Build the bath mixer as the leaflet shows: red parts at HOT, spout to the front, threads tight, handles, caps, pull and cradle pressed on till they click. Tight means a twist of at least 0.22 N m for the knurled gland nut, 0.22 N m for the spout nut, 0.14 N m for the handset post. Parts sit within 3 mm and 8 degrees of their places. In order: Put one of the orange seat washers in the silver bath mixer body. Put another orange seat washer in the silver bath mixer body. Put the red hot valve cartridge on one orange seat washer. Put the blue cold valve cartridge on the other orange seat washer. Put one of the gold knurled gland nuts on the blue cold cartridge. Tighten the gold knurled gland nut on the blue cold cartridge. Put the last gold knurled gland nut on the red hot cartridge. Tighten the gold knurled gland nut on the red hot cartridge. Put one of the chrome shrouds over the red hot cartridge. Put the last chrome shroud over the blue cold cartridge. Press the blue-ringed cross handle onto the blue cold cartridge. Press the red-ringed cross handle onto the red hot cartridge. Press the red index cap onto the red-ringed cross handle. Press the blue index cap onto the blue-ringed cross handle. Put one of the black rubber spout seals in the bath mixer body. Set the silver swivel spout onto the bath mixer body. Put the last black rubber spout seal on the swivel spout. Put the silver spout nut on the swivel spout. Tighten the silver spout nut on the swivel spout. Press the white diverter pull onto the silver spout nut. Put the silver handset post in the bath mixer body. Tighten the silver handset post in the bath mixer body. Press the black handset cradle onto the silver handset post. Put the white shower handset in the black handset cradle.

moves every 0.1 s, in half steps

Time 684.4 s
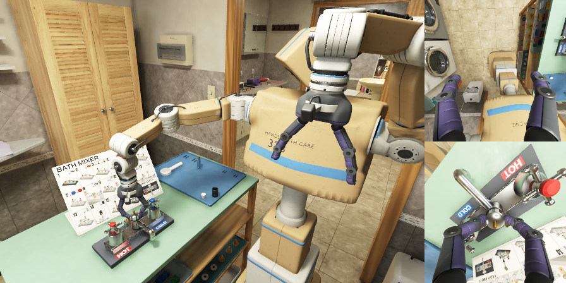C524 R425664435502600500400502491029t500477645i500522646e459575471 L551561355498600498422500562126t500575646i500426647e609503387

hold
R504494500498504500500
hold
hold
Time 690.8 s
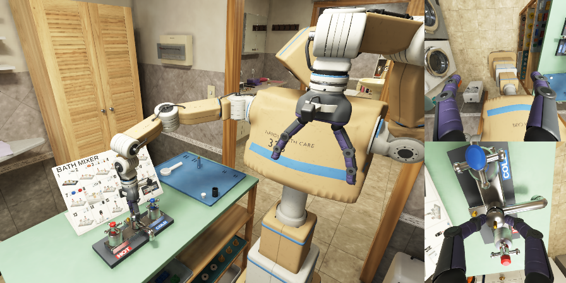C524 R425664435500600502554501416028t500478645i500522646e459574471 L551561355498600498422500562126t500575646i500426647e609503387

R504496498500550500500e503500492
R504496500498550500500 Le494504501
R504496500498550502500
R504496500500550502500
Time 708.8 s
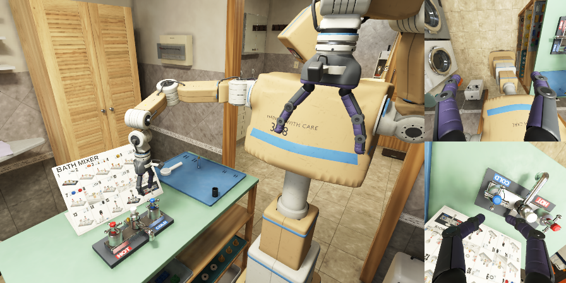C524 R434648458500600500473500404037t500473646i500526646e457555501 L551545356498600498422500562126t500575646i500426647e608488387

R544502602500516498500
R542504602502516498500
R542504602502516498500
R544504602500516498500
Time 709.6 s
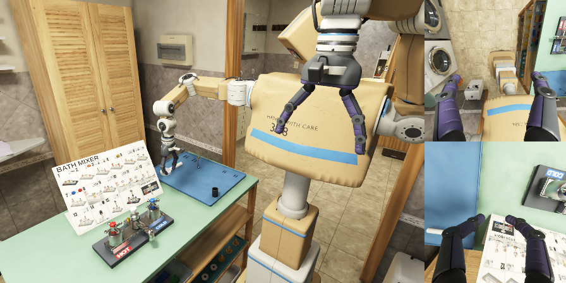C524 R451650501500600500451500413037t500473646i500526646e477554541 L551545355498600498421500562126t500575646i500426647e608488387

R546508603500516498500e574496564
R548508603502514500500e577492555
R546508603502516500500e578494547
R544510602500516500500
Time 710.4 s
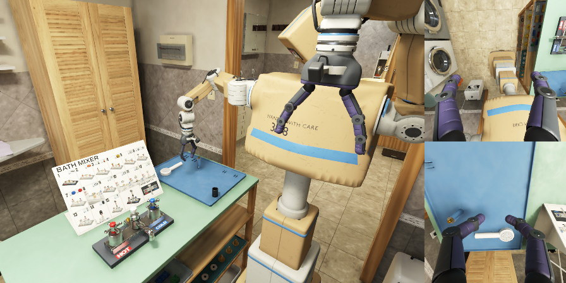C524 R469656545501600500432501426037t500473646i500526646e509551559 L551545355498600498421500562126t500575646i500426647e608488387

R544510602502516502500e554502514
R544510600500516500500e541504509
R542510598500516500500e531506506
R537514588502516500500
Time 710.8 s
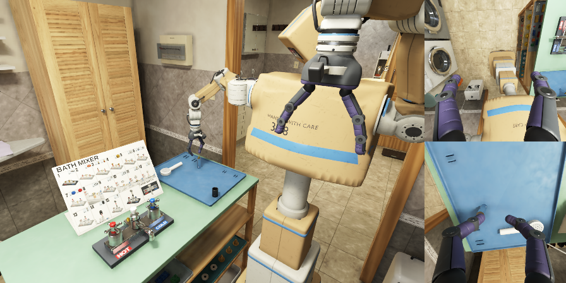C524 R478659566501600499424501435037t500473646i500526646e519551562 L551545355498600498422500562126t500575646i500426647e608488387

R525522559
R513530529
R505526507
R502518502
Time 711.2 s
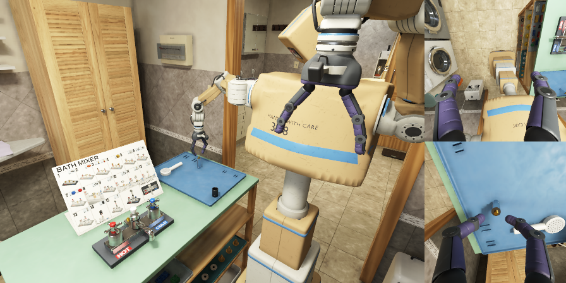C524 R481665575501600500421501438037t500473646i500526646e519556561 L551545356498600498422500562126t500575646i500426647e608488387

hold
hold
hold
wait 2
R500498498
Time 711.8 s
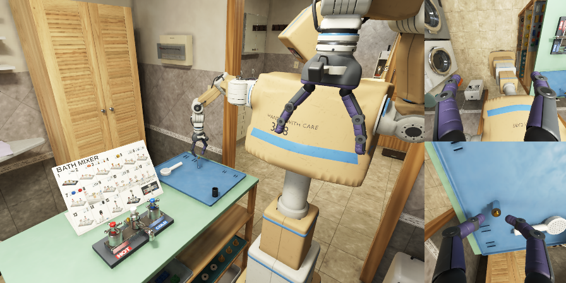C524 R481666575501600501421501438037t500473646i500526646e518556561 L551545355498600498422500562126t500575646i500426647e608488387

hold
hold
R502498498
R502508498
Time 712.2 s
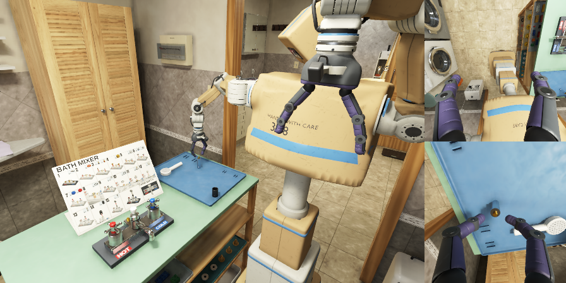C524 R481666575501600501421501438037t500473646i500526646e518557561 L551545355498600498422500562126t500575646i500426647e608488387

R502518498
R502530500
R502536500t500505500i500496500
R502532500t500504499i500495499
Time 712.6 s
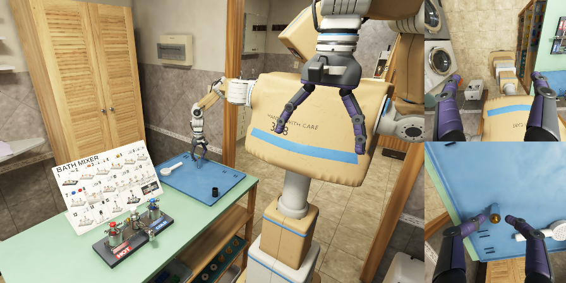C524 R481674575501600500421501438033t500475646i500525646e516562561 L551545356498600498422500562126t500575646i500426647e608488387

R502522498t500504500i500496500
R502510498500500502500t500505499i500494499
Rt500500501i500501500
Rt500499500i500501500
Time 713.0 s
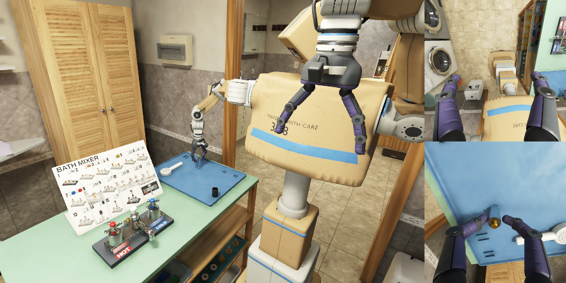C524 R481676574501600500421501438026t500478646i500521646e516565560 L551545355498600498422500562126t500575646i500426647e608488387

Rt500504500i500496501
Rt500508500i500490501
Ri500492500
Rt500504499i500495498
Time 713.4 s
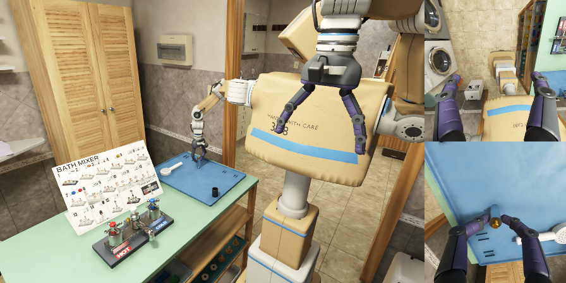C524 R481676574501600500421501438018t500482647i500517647e516565560 L551545355498600498422500562126t500575646i500426647e608488387

R502498500t500508496i500489495
Rt500513494i500482492
hold
Rt500513495i500481492
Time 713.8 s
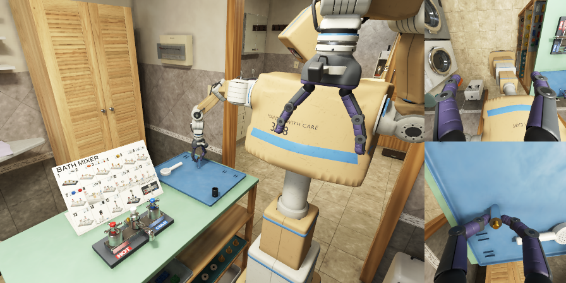C524 R481676575501600500421501438016t500484646i500517646e516565560 L551545356498600498422500562126t500575646i500426647e608488387

hold
hold
R504480498
R501464492
R491454473500492500500
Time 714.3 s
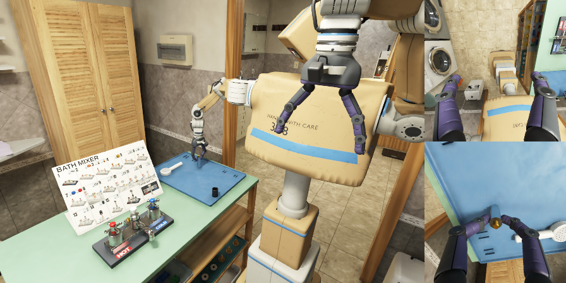C524 R481673574501600500421501438016t500484646i500517646e517562561 L551545356498600498422500562126t500575646i500426647e608488387

R476454448500484500500
R465462426500478500500
R457470410498474500500
R459472406498472498500
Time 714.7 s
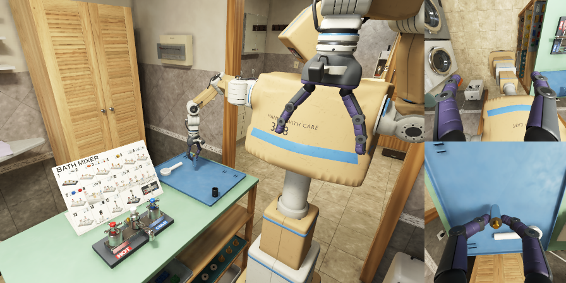C524 R473665559500600501432501427016t500484646i500517646e513556560 L551545355498600498422500562126t500575646i500426647e608488387

R459472410500472500500e452494487
R457472408500472500500e448500484
R455476409498474500500e441502479
R457478406498474500500e436504473
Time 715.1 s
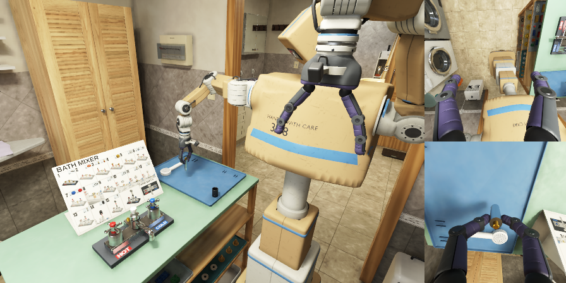C524 R464660539501600501448501415016t500484646i500517646e502555557 L551545355498600498421500562126t500575646i500426647e608489387

R459478406500474500500e434504467
R458478402500472500500
R456478400500470500500
R456480402498470500500
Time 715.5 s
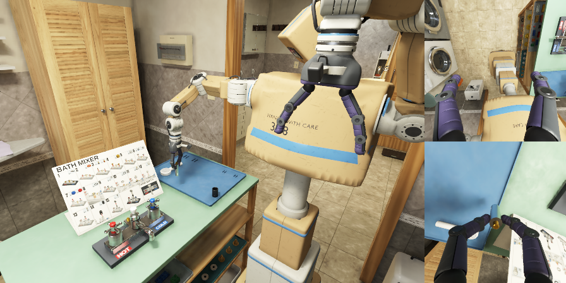C524 R454656518500600501467501406016t500484646i500517646e487555548 L551545355498600498422500562126t500575646i500426647e608488387

R459480404498472500500
R459482406500472500500
R457484404500472500500
R457486404500474500500
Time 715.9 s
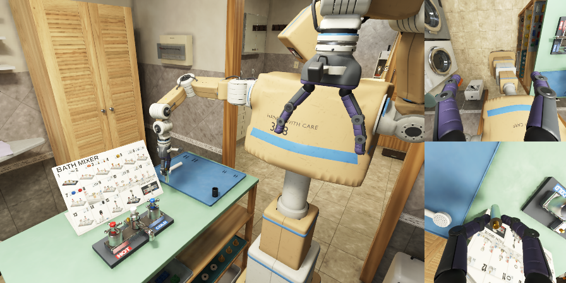C524 R444653498501600501487501401016t500484646i500517646e472555534 L551545355498600498422500562126t500575646i500426647e608488387

R456488400498472500500
R457488404498472502500
R457488404500472502500
R463490408500474500500e460494400
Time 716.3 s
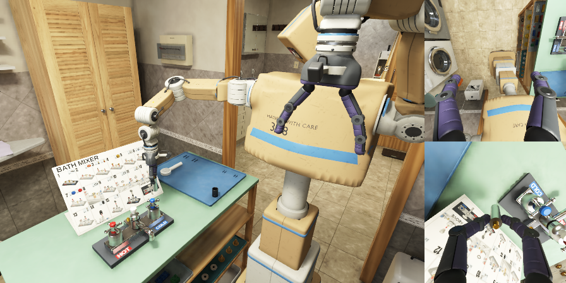C524 R434652477501600501508501400016t500484646i500517646e461555515 L551545355498600498422500562126t500575646i500426647e608487387

R468492413500476500500
R472492435498480502500
R485494461500488502500
R494494483500494502500
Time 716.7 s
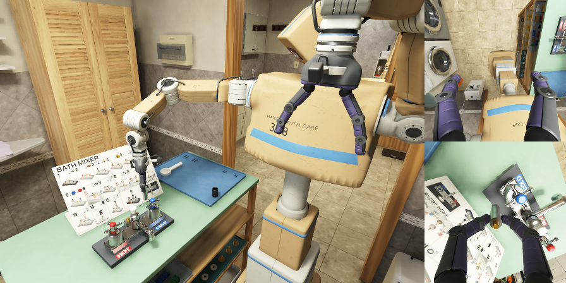C524 R428651462501600501522501402016t500484646i500517646e457554500 L551545355498600498422500562126t500575646i500426647e608488387

hold
hold
hold
hold
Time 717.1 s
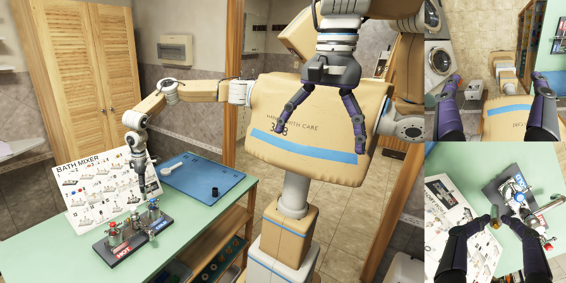C524 R428651462500600501523501403016t500484646i500517646e457554499 L551545355498600498422500562126t500575646i500426647e608488387

R504496500
hold
R506496501
hold
hold
